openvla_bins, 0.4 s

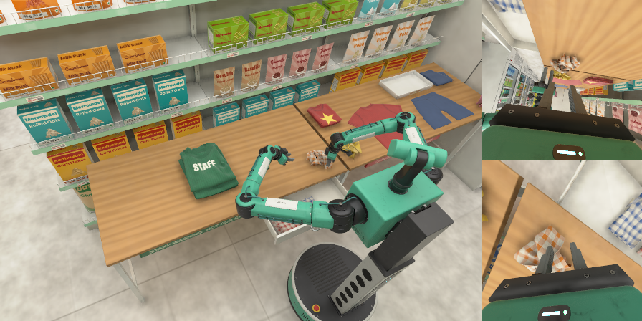R 551 10 1934, -3 60 80, -34 74 -57, 34. L 291 -19 1802, 72 11 69, -43 -71 55, 30. Base. Camera 2359, 4 -63 -77

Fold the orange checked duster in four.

127 146 150 128 128 128 79 133 122 113 148 162 103 69 128 128 128
